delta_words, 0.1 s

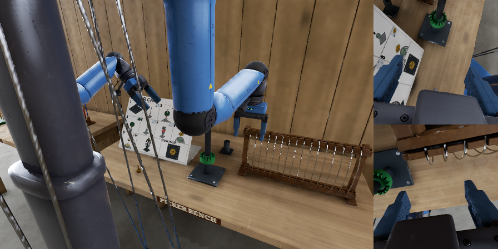R 220 340 679, 0 100 -1, 89 0 -45, 82. L -151 252 813, 64 74 -21, -32 0 -95, 94. Base. Camera 1309, -1 40 92, 100 3 0

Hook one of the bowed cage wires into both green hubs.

R down 6 close 40 L right 0 tipaway 0
